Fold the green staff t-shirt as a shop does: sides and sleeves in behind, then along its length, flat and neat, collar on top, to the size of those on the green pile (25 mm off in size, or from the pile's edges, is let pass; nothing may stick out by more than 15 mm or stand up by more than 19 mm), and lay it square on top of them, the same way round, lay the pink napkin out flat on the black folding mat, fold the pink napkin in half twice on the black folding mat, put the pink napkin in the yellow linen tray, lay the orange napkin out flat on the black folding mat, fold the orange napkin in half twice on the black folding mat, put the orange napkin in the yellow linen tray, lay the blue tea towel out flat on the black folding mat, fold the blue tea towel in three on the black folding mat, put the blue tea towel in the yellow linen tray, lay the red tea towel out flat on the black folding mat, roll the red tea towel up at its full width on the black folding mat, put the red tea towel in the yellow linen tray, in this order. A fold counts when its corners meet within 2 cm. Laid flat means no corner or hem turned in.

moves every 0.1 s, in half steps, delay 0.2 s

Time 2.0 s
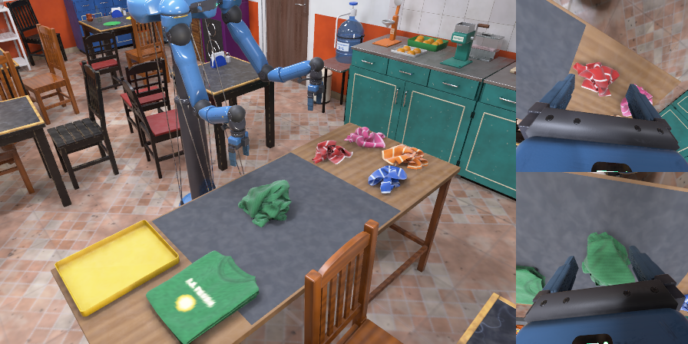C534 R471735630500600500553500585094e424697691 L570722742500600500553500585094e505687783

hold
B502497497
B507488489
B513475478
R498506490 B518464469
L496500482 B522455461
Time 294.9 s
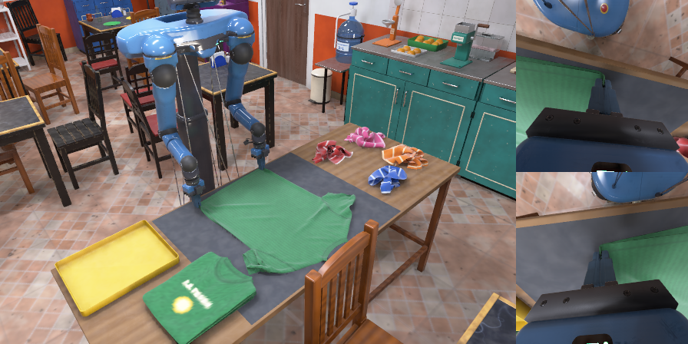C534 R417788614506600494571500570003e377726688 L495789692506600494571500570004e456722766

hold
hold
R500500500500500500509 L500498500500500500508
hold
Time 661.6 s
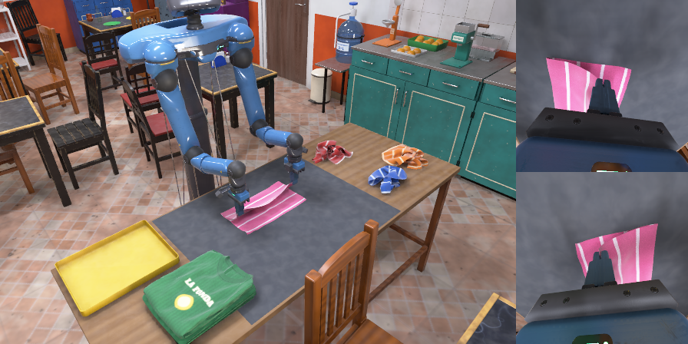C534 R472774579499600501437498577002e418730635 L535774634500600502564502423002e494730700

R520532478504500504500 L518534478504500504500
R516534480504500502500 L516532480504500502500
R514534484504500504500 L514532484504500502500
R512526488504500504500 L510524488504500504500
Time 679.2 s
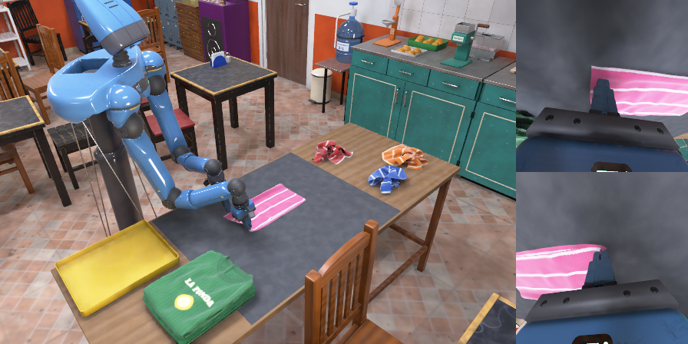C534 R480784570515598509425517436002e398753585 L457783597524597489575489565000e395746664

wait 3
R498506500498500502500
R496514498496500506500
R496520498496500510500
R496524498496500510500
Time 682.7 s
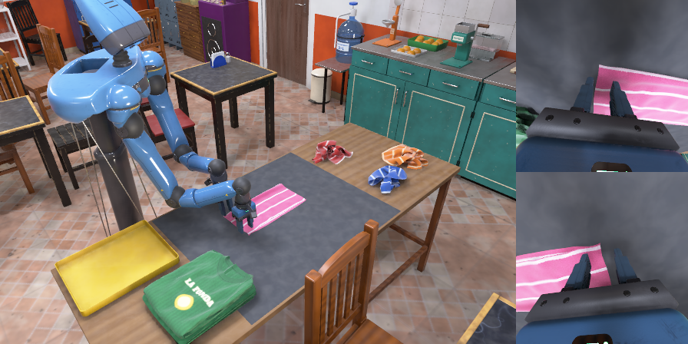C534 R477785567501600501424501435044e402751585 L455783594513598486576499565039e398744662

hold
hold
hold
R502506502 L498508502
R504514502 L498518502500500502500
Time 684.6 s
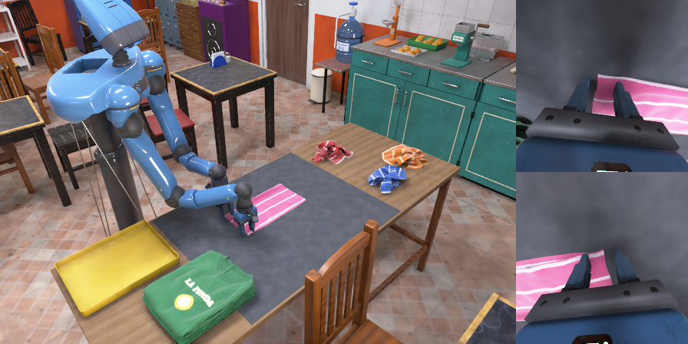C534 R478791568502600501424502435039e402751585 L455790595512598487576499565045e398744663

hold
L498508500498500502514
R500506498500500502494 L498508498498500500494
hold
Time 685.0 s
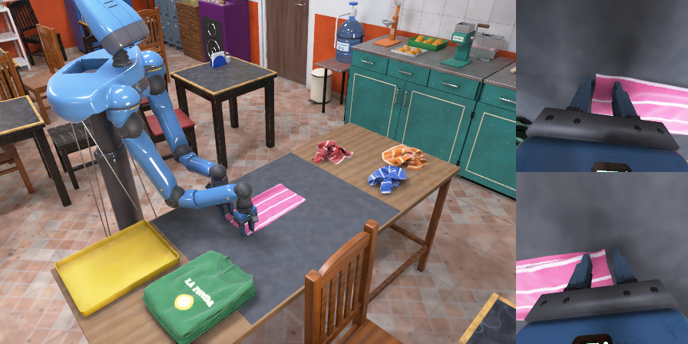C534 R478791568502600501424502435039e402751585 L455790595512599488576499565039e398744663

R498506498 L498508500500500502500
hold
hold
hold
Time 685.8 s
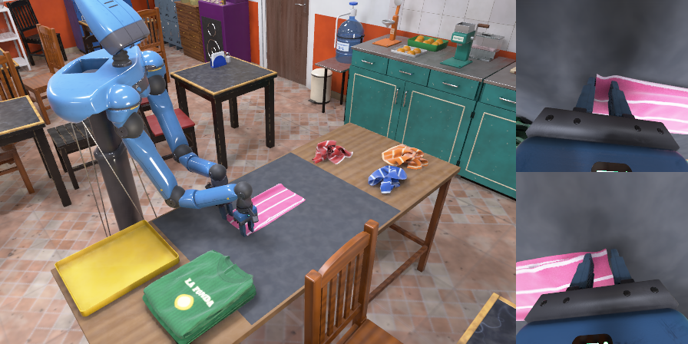C534 R478791568502600501424502435033e402751585 L455790595512598488576499565026e398744663

hold
R498508498
R498508498500500502493 L498508498500500502495
hold
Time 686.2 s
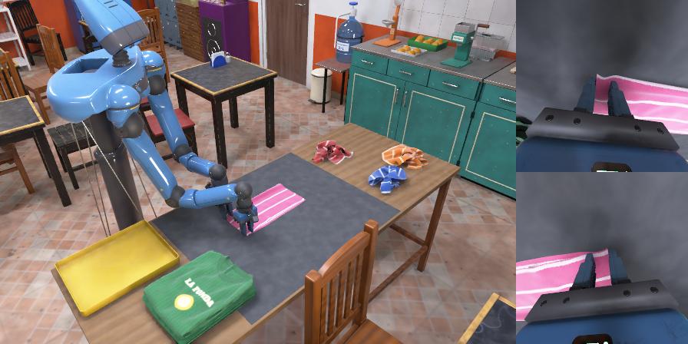C534 R478791568502600501424502435027e402751585 L455790595512598488576499565026e398744663

hold
hold
hold
L500508500
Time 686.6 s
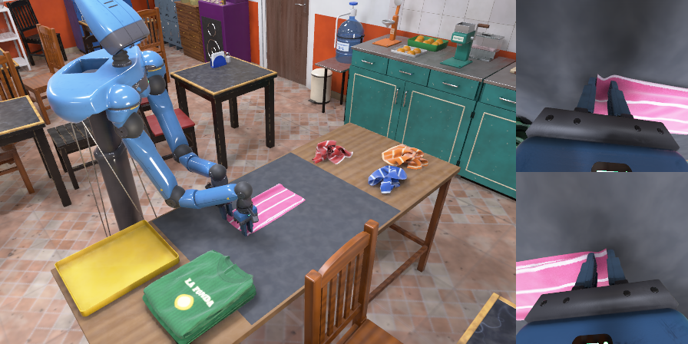C534 R478791568502600501424502435022e402751585 L455790595512599488576499565022e398744663

R498508498500500502492 L500508500498500500493
hold
L498510500500500502500
hold
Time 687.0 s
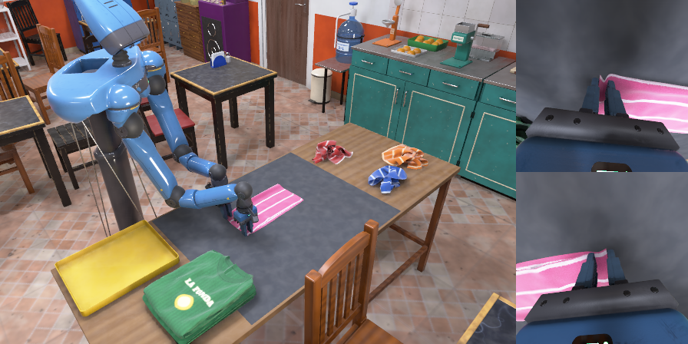C534 R478791568502600501424502435022e402751585 L455790595513598487576499565016e398744663

R500508498498500502504
hold
R498508498500500500495 L500510500500500502494
hold
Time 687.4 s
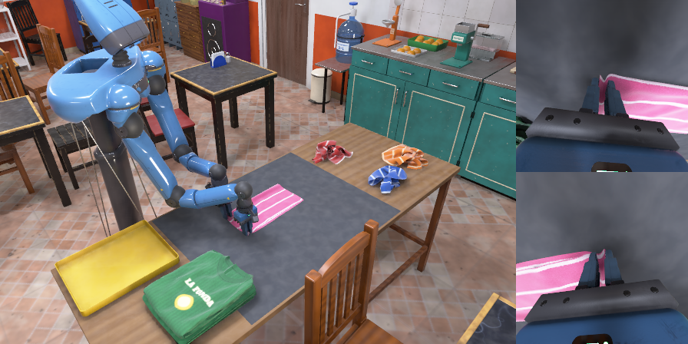C534 R478791568501600501424502435015e402751585 L455790595512598487576499565016e398744663

R500508498500500502494
hold
hold
hold
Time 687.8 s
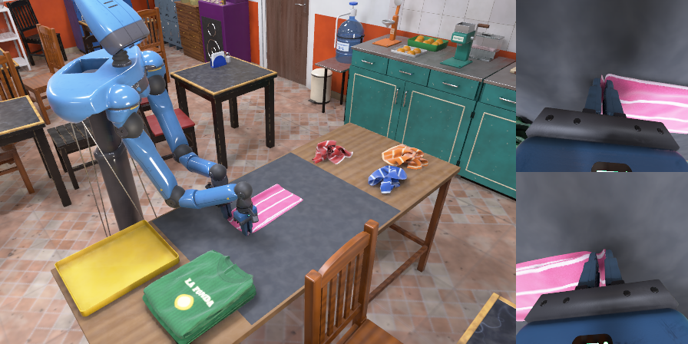C534 R478791568502600501424502435012e402751585 L455790595512598487576499565010e398744663

R498508498500500502497 L498510500500500500497
hold
hold
hold
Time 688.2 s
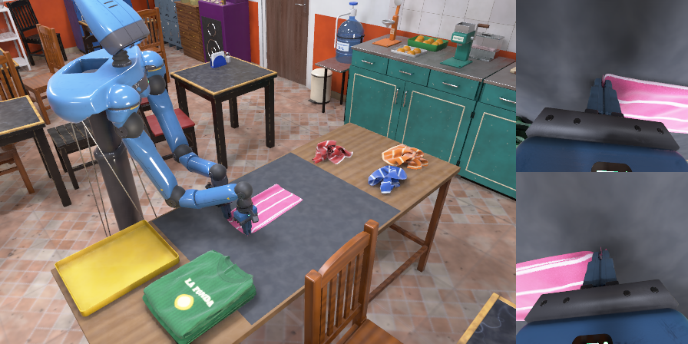C534 R478791568501600501424502435005e402751585 L455790595512598487576499565006e398744663

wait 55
R500506498498500500500 L498508500
R502502500500500498500 L500504500500500500500
R504496502500500494500 L502498502498500498500
R506484504500500492500 L506486506496500496500
R508472508500500492495 L510474510496500494495
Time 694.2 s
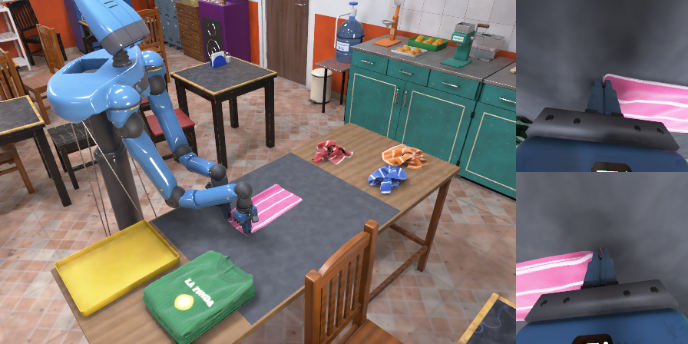C534 R479791568503600501424503435004e402751585 L455790595513598487576499565005e398745663

R510468510500500492500 L510468512496500494500
R512468510500502492500 L510466512496500494500
R510470510502502492500 L510468510496500496500
R508472510502500492500 L510470508496500496500
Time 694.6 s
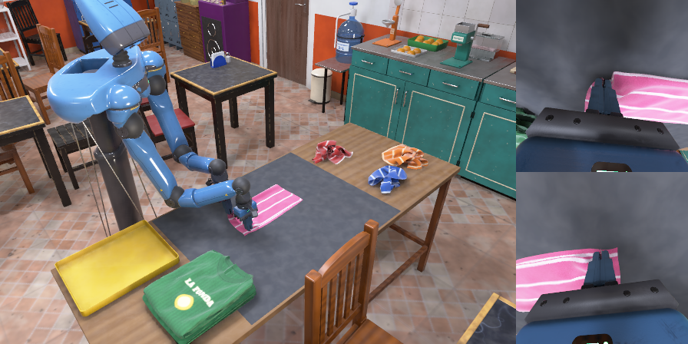C534 R480785570509600501424508435003e401752585 L457784597517597484576498565004e397746665

R506478506500500492500 L508478506496500494500
R504484504500500494500 L504488504496500494500
R502492502 L502494502
R502498500500500498500
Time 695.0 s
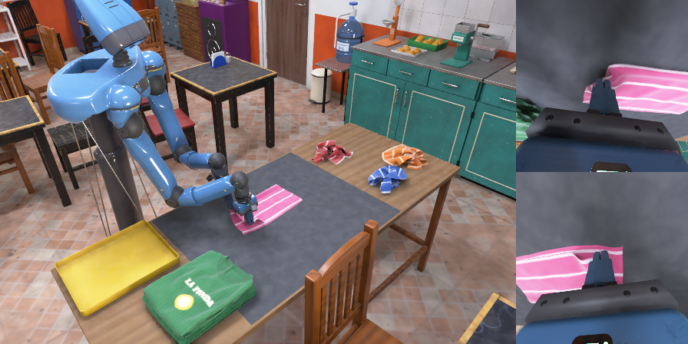C534 R482779572515599502425513436002e401752586 L459779598521596481576497565002e397747667

hold
hold
R498500500
hold
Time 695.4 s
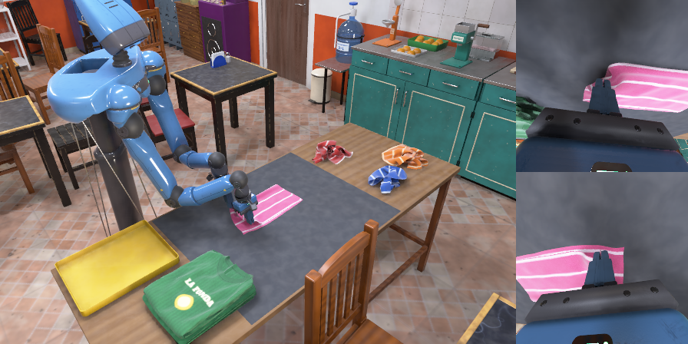C534 R483779572516599502425514436002e401752586 L460778599522596480576497565002e397747667

hold
hold
R498504498500500502500 L498504498
R496510498502500506500 L496510496502500502500
R496516496502500506500 L492516494502500504500
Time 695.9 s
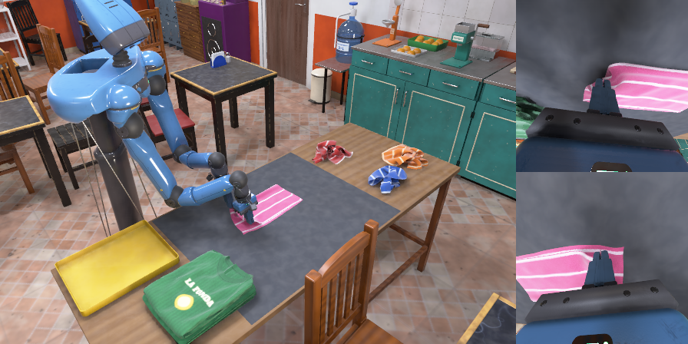C534 R482779572516599502425513436002e401752586 L460778599522596480576497565002e397747667

R494522494502500506500 L490520492500500504500
R492524490500500506500 L488526490
R490526490500498506500 L488528490500500502500
R490526490 L488526492502500504500
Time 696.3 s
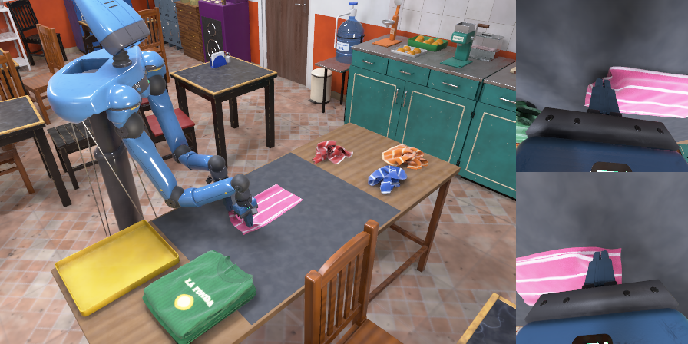C534 R481783570511599503424511436002e401752585 L458782597519596481576498565002e396747667

R490524492502500504500 L490522492
R490516492502500506500 L492516494500500504500
R492510494500500506514 L494510498
R494506498500500504507
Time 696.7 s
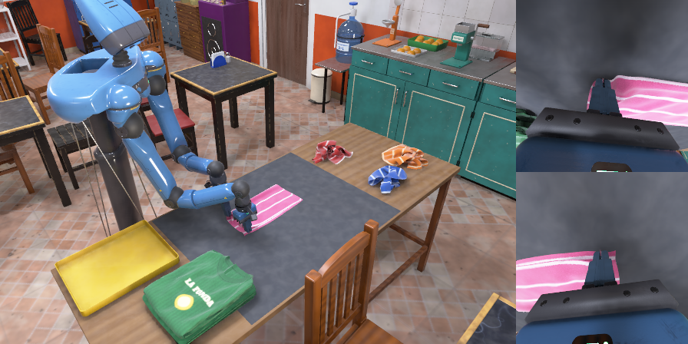C534 R479788568507600504424508435002e400752585 L455788595517597482576499565002e396747666

R498502500500500502514 L498506500
R498500498
R496500496500500500508
R494500494
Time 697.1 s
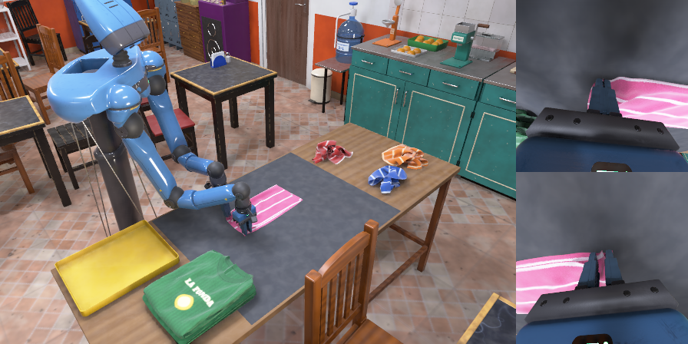C534 R478789568505600504424507435016e401752584 L455788595516597481576500565002e395747666

R494500494
R494500494
R494500494
R492498492
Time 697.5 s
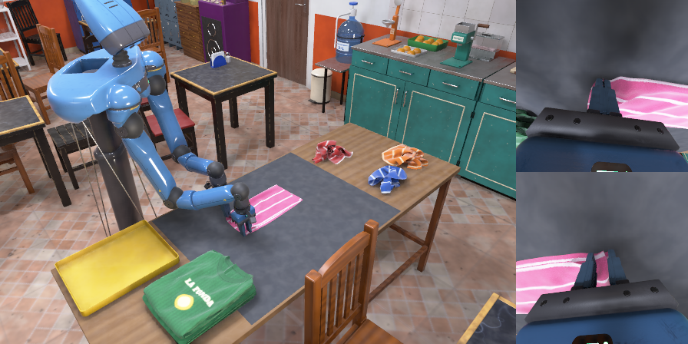C534 R477789567505600504424507435024e400752584 L455788595516597481576500565002e395747666

R490498490
R490498490
R490498492
R492496492
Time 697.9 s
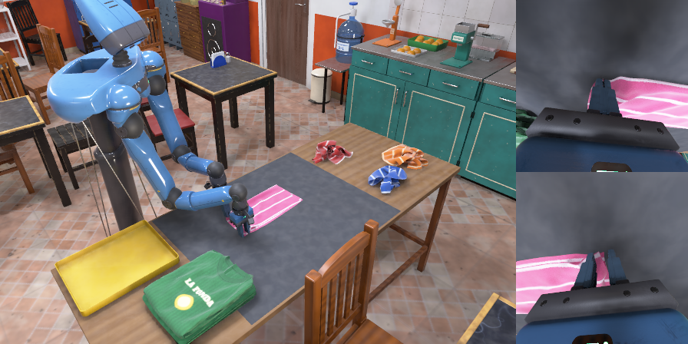C534 R475789565505600504424507435024e398752584 L455788595516597481576500565002e395747666

R494496494
R496494496
R496492498
R498488498
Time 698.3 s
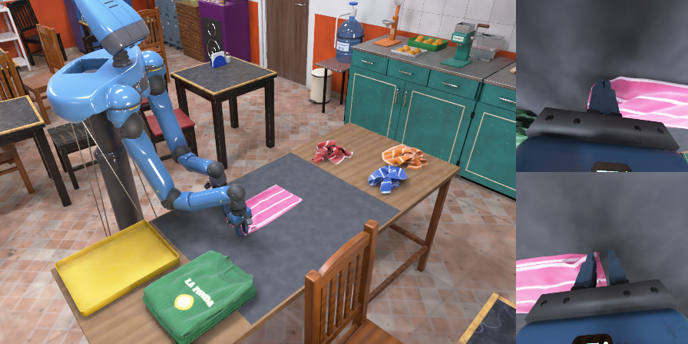C534 R473788563505600504424507435024e397753583 L455788595516597481576500565002e395747666

R500488498500500500512
R506490502498500502500
R510494508498500502524
R512496512498500504500
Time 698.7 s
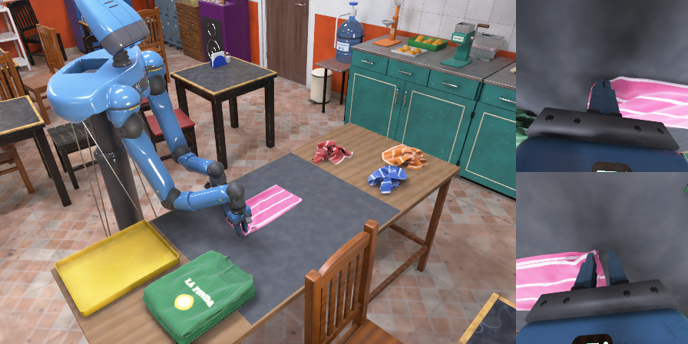C534 R473786563505600504424506435025e398753583 L455788595516597481576500565002e395747666

R512496510496500504500
R508496506
hold
hold
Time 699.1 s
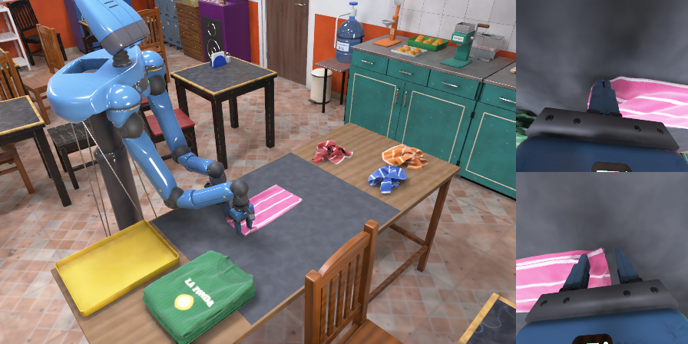C534 R476785565502600502424503435048e401752584 L455788595516597481576500565002e395747666

R498514506
R498526514
R498524512
R498516504
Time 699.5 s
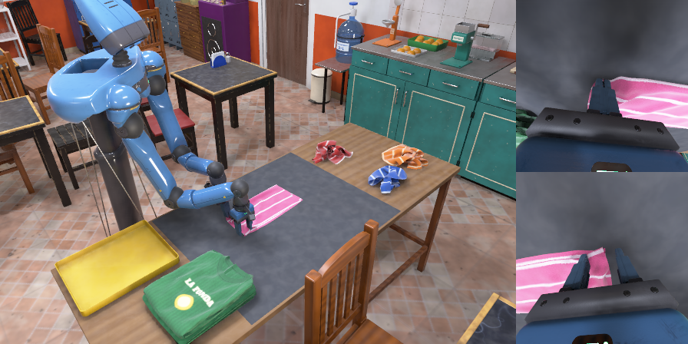C534 R475787566502600502424503435048e400752584 L455788595516597481576500565002e395747666

R498512500
R500510498
R500508498
R500506498
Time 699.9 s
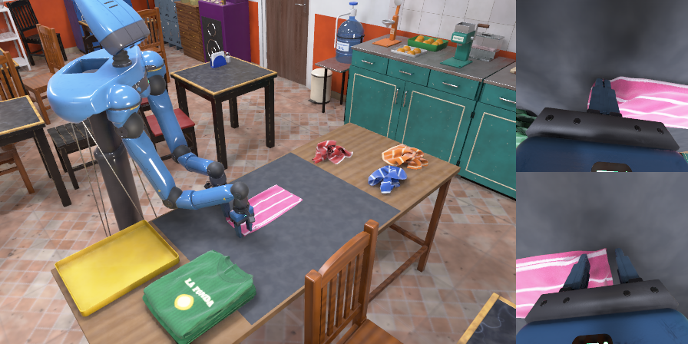C534 R475791567502600502424503435048e399753585 L455788595516597481576500565002e395747666

R500508498
hold
hold
R500510498500500500495
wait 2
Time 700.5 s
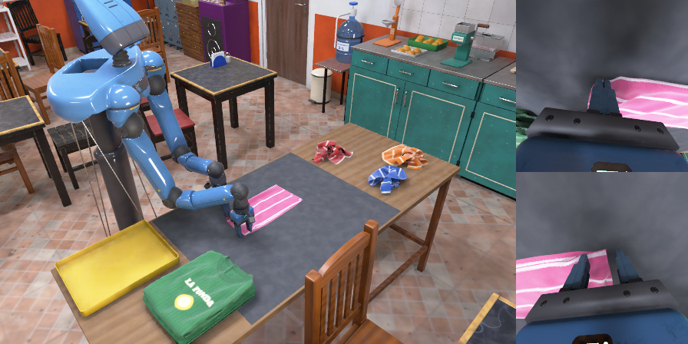C534 R475791567503600502424503435048e399752585 L455788595517597481576500565002e395747666

R500510500
R500510500500500500494
R502510500
R504510502502500500495
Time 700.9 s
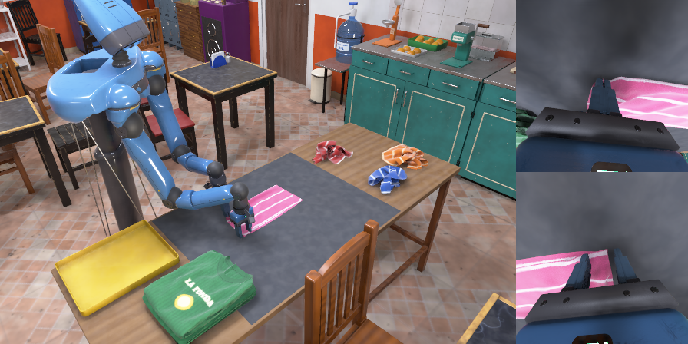C534 R475791567503600502424503435043e399752585 L455788595517597481576500565002e395747666

R506510504
R506510504500500500492
R506510504500500498500
R504510504502500500496
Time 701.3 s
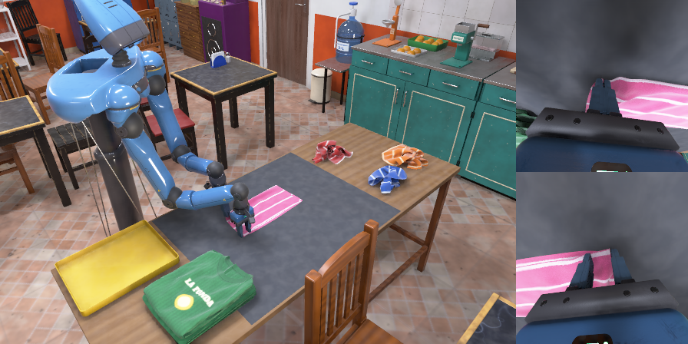C534 R475791567503600503424504435034e399752585 L455788595517597481576500565002e395747666

R504510504502500500500
R504510504500500500494
R506510504500500500500
R504510504502500500495
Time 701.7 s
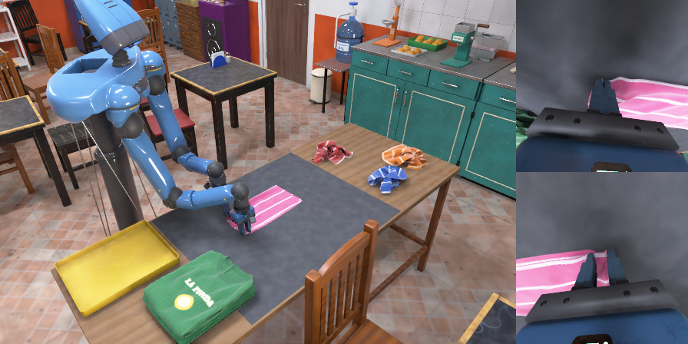C534 R476791568504600503424505435023e399752585 L455788595516597481576500565002e395747666

R504510504
R504510504500500500495
R504510504
R504510504502500500494
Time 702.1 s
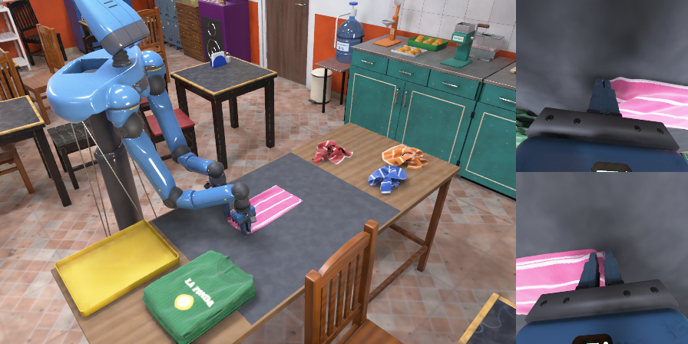C534 R477791569505600504424506435015e399752585 L455788595516597481576500565002e395747666

R506510504502500500494
R504512504502500500500
hold
hold
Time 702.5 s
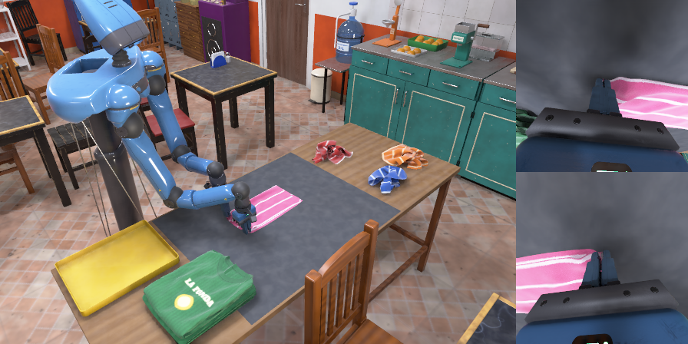C534 R478790570506600504424507435008e400752585 L455788595516597481576500565002e395747666

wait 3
R500510502
R500508502
R502504502
R502500502 L502504502
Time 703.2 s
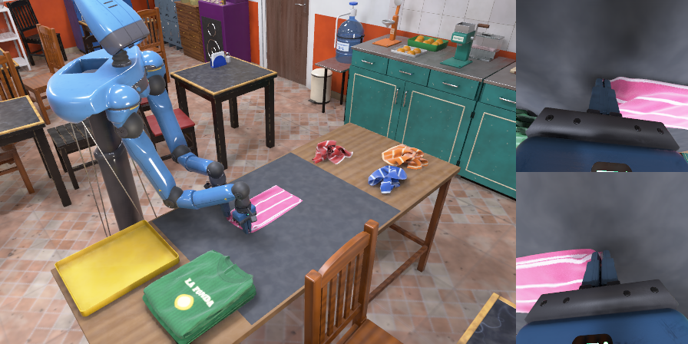C534 R478790570506600505424508435007e400752585 L455788595516597481576500565002e395747666

R502492502500500498500 L502498504500500500500
R502484504498500496490 L504492506500500498500
R502476506498500494500 L506480506500500496500
R504468506498500492500 L506468506498500494500
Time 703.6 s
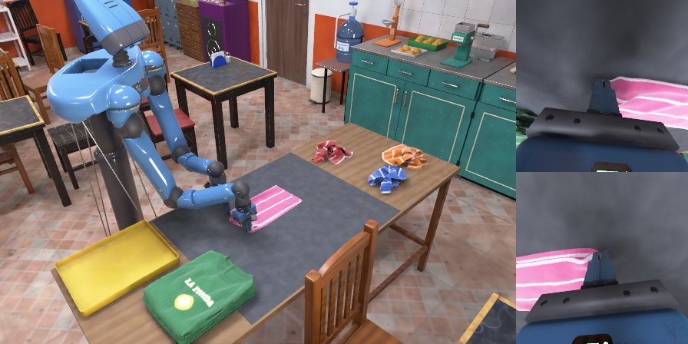C534 R479789570508600504424509435004e400752585 L455788595517597481576500565002e395747666

R506466506498500494500 L506466506498500494500
R506468504500502494500 L508468506498500496500
R504474502500502494500 L508474504498500496500
R502484502498500494500 L504482504498500496500
